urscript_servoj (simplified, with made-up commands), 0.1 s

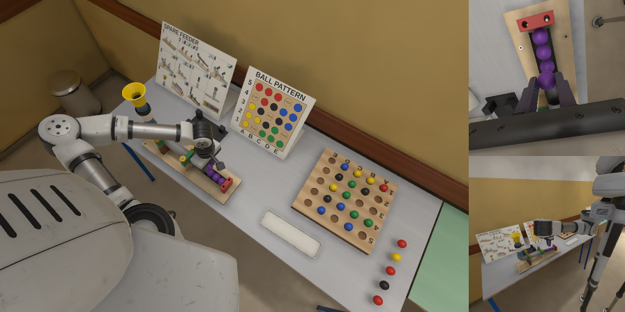R joints -66 103 104 135 90 71 43, 575 8 882, 0 0 -100, -93 36 0, 28. Torso joints 668. Base. Camera 206 -206 1770, 44 13 -89, 27 -96 -1
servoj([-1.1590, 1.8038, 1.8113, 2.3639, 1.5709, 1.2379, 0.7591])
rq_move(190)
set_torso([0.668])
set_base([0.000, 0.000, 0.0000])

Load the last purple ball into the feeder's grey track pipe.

servoj([-1.2376, 1.7959, 1.8486, 2.2937, 1.5825, 1.2187, 0.9082])
rq_move(255)
